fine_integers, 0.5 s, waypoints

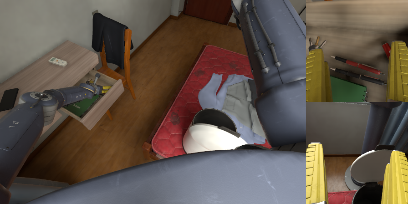R 183 -491 439, -60 76 -23, 79 62 -1, 110. L 835 187 41, 70 -20 -68, -44 -88 -20, 110. Camera 88 -18 848, 53 -14 -84, -26 -97 0
18269,-49067,43943,-8142,-16648,-6341,11013,83546,18653,4073,-27721,7830,-12459,10964

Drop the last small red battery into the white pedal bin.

18280,-49054,43950,-8144,-16648,-6340,11014,82953,17458,3861,-27548,9779,-12515,10999
